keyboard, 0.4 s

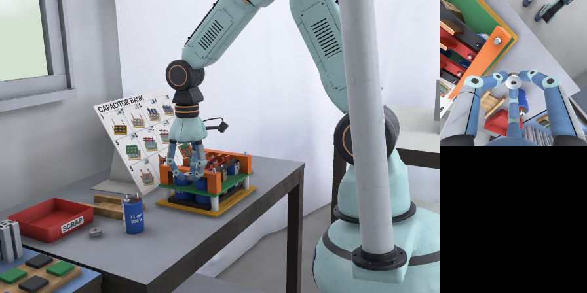R -85 368 1099, 0 100 0, -30 0 -95, 23, tips 0 -19 146, 17 9 146, -17 10 146. Base. Camera 493, -1 26 97, 100 2 0

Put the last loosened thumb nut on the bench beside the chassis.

> a25 f51 s15 e46 x15
